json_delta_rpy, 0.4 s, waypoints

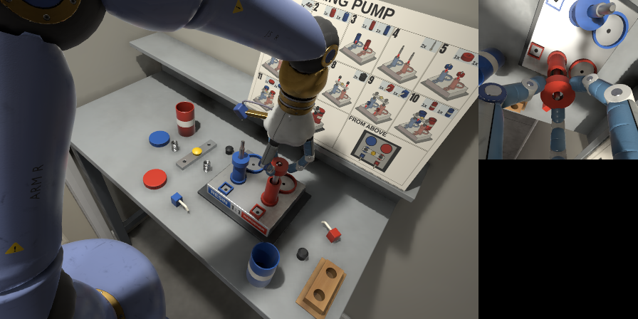R 491 -119 173, 1 0 -100, 98 -17 1, 33, tips 0 -25 145, 20 12 146, -22 12 146. Base. Camera 105 -231 589, 61 32 -73, 54 -84 8

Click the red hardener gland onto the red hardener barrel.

{"arm": {"position": {"x": 0.2, "y": 0.2, "z": -10.0}, "grip": 0.12, "thumb": {"thumb_x": 0.0, "thumb_y": 25.1, "thumb_z": -13.1}, "index": {"index_x": -34.3, "index_y": -19.7, "index_z": -25.0}, "middle": {"middle_x": 34.7, "middle_y": -19.4, "middle_z": -23.3}}}
